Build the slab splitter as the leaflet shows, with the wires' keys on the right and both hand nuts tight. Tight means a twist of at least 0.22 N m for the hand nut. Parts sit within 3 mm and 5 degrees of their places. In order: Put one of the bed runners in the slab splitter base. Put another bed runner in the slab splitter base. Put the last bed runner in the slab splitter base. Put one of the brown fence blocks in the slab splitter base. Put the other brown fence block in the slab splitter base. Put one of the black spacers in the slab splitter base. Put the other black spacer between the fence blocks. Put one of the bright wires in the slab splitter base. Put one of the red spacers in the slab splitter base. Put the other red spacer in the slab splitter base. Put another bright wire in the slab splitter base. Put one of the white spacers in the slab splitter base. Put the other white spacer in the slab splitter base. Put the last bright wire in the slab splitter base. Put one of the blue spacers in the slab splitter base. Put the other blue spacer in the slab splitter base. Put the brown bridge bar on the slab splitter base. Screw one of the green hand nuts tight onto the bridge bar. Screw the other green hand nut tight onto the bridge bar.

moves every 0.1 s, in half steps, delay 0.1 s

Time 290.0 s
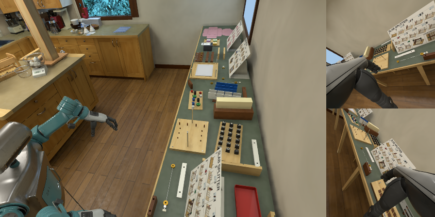C539 R420699324500600500594500533096t515488623i521606624m504606625e378697263 L410665421500600500406500467096t515512623i521394624m504394625e355659463

hold
R500496500 L498496499
R498484499e496484498 L498484499e497486497
R496470498e492470499 L496468498e492472494
R496456498501500498500e491458500 L496456498501500498500e491462491
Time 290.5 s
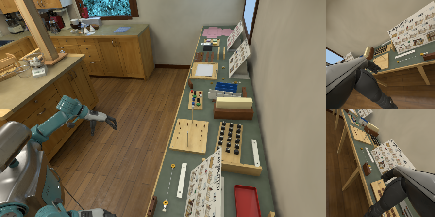C539 R420696324500600500594500533096t515488623i521606624m504606625e378696263 L409662421500600500406500467096t515512623i521394624m504394625e354658462

R498448499e496454505 L498448499e490458487
R502442501e502452510 L500442500e490454483
R502444501e503452508 L500446500e492456483
R500460500e497460503 L500460500e493466490
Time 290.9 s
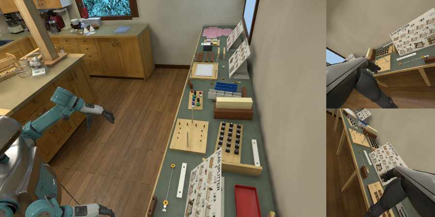C539 R420685324501600500594499533096t515488623i521606624m504606625e377686264 L409650421501600501406501467096t515512623i521394624m504394625e352648460

R499464502e495464502 L500464500e495468491
R500458500e496460505 L502458501e493464490
R500454500e497456503 L500454500e494460489
R500460500e495458502 L500460500e494464489
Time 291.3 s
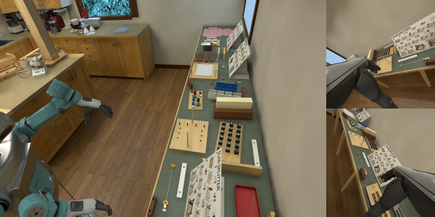C539 R420676324501600500594499533096t515488623i521606624m504606625e377677265 L409641421501600501406501467096t515512623i521394624m504394625e351640457

R502464501e495462502 L502466501e495468491
R502464501e497464503 L502464501e495468491
R502464501e498466504 L502464501e496468489
R500468500e498468504 L502468501e497472492
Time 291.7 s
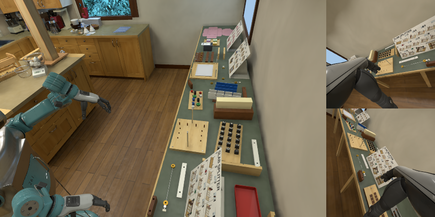C539 R420668324501600500594499533096t515488623i521606624m504606625e376669266 L409633421500600501406501467096t515512623i521394624m504394625e350633455

R500478500e493472501 L503478499e498478495
R502488501499500502500e492480499 L502488501499500502500e500486500
R502496501 L502498501
hold
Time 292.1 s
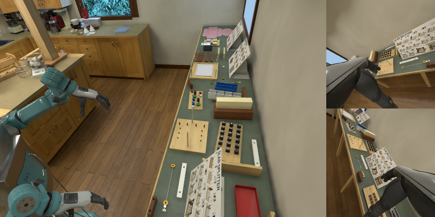C539 R420664324500600500594500533096t515488623i521606624m504606625e375663266 L409629421500600500406500467096t515512623i521394624m504394625e349628454

hold
hold
hold
B503498500
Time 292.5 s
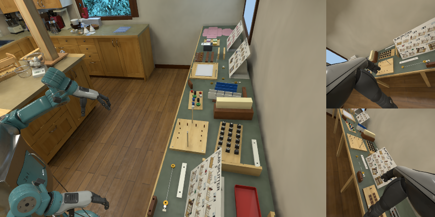C539 R420664324500600500594500533096t515488623i521606624m504606625e374663266 L410630421500600500406500467096t515512623i521394624m504394625e349628454

R500500500 B509493500
B517487500
B524481500
B531475500
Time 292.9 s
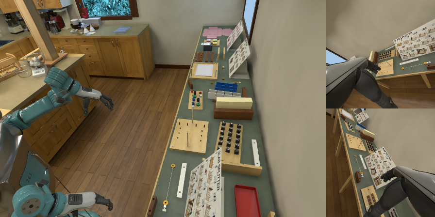C539 R426664322500600500594500533096t515488623i521606624m504606625e379663264 L415630419500600500406500467096t515512623i521394624m504394625e354628453

B538470500
B543467500
B547464500
B550461500
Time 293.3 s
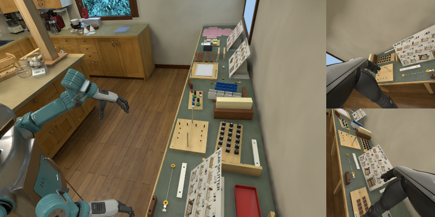C539 R447664315500600500594500533096t515488623i521606624m504606625e399663258 L437630412500600500406500467096t515512623i521394624m504394625e373628446

B552460500
B552460500
B551460500
B549461500
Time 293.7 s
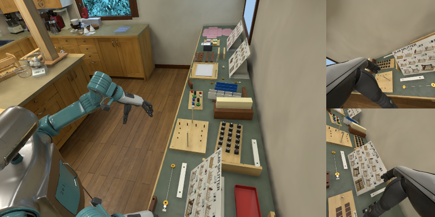C539 R475664306500600500594500533096t515488623i521606624m504606625e426663249 L465630403500600500406500467096t515512623i521394624m504394625e401628437

B546464500
B541468500
B536472501
B530477501
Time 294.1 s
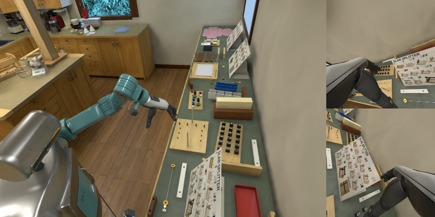C539 R499664297500600500594500533096t515488623i521606624m504606625e451663240 L489630394499600500406500467096t515512623i521394624m504394625e426628428

B523482500
B515488499
B508494500
hold
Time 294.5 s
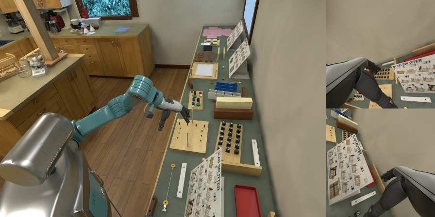C539 R511664294500600500594500533096t515488623i521606624m504606625e464663236 L500630391499600500406500467096t515512623i521394624m504394625e439628424

hold
hold
hold
hold
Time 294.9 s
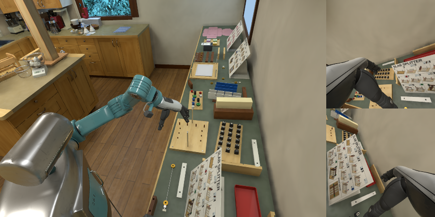C539 R510664294500600500594500533096t515488623i521606624m504606625e465663236 L499630391500600500406500467096t515512623i521394624m504394625e439628424

hold
hold
hold
R503500497500498500500 L500506500m500501500
R518502480500488500500t500506501i500494501m500494500e479486478 L500530500500504500500t500494501i500506501m500506500e497514523
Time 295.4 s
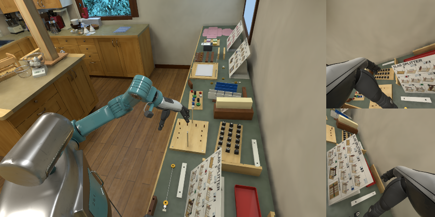C539 R510664294500600500594500533096t515488623i521606624m504606625e465663236 L500630391500600500406500467096t515512623i521394624m504394625e439628424

R533504460500478500500t500511501i500489501m500488500e467482466 L501560503500510500500t500489501i500511501m500512500e492526542
R543506449500472500500t500511501i500488501m500488500e469488471 L499576502500512500500t500489501i500512501m500512500e488530552
R544512452500470500500t500512500i500488500m500488500 L499578502500512500500t500488500i500512500m500512500e483528552
R544520456501470498500t500512500i500489500m500488500e487504490 L501576503500512500500t500488500i500511500m500512500e483522547
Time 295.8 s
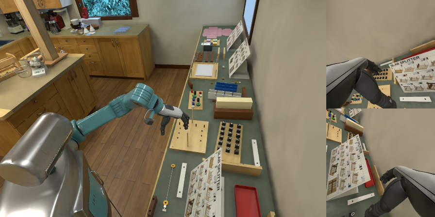C539 R516665287500600500589500546083t515498624i521595626m504596625e460661231 L500640391500600501404500472082t515502624i521405626m504404625e438633431

R543530462501472498500t500508500i500495500m500493500e492506494 L501576503499512502500t500492500i500505500m500507500e487528538
R542538469500472500500t500508500i500496500e499512502 L499576502497512501500t500492500i500504500e491538531
R537550477500470500500t500501500i500499500m500498500e509524510 L501582503499512502500t500499500m500502500e494550528
R532556488498470499500t500503500i500498500 L504580502500510500500t500497500e495550522
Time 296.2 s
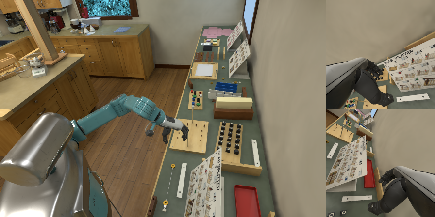C539 R525671279500600500577500564062t515509624i521586626m504586625e459663230 L500657392500600501402500481062t515491624i521414626m504414625e435639440

R526560496498472499500t501513499i500491499m500494499 L502580501500510500500t500487499i500509499m500506499e494550519
R520560500500472500500t500501500i500500499m500499500 L498578499498512499500t500499500i500501500m500501500e489548519
R514562502501470498500t500510499i500493499m500495499 L497578501500512500500t500490499i500507500m500505500e487550518
R512566503499470497500t499495500i500502500m500500501 L499578502500512500500t500505500i500498500m500500501e490556513
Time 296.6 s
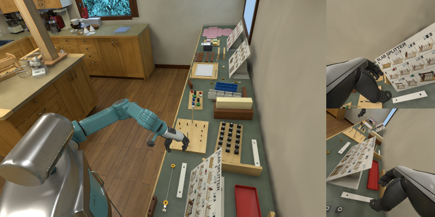C539 R531683277500600500561500579049t516517624i521580625m504582625e461667233 L500674392500600500401500489048t515483624i521421625m504418625e434650444

R510568507500472500500 L502580501500512500500
R509564509500472500500i500503501 L502578501500512500500
R506564511500472500500 L498576499500512500500
R505564509500470500500 L498576499500510500500
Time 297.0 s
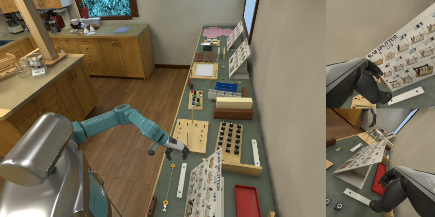C539 R534697278500600501543499590054t515513624i521581625m504582626e462673236 L500691392500600501400500498053t515487624i521419625m504419626e431661447

R504562506498472499500 L500574500500510500500
R503540503498484499500 L502548501
R499514502
R498500499500500500500
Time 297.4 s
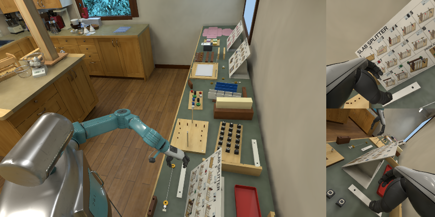C539 R534709280500600500526500597055t515512624i521582626m504582626e464677241 L500705392500600501400500505054t515488624i521419625m504419626e428669448

hold
hold
hold
hold
hold
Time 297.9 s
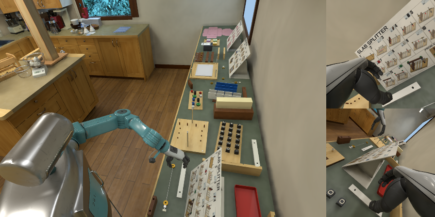C539 R534709280500600500526500597055t515512624i521582626m504582626e464677240 L500705392500600501400500504054t515488624i521419625m504419626e428669448

hold
R516520507t500503500i500498499m500497499 L508524521500504500500t500497500i500502500m500503499
R532542512t500505500i500495499m500494499 L517548540500510500500m500501499
R536554518i500495500m500495500 L522562549498510499500t500488499i500507500m500504499
R532556516t501506500m500499500 L519564546498510499500t500497500i500504500m500503500
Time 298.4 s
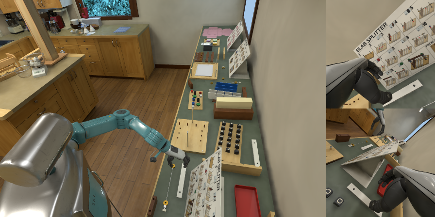C539 R537713281500600501526499597050t515514624i521580625m504579625e467679244 L502710396500600501400500508051t515486624i521420625m504420625e426671449

R527558514t500501500m500499500 L515566540500510500500t500491499i500506500m500504500e483520510
R522560510t501505500i500496500m500497500 L514568533500510500500t500503500i500500501m500501500e487518505
R518562508t500499500i500499500m500499500 L514572528500510500500i500499500
R514564508498502499500 L511574525500510500500t500504501
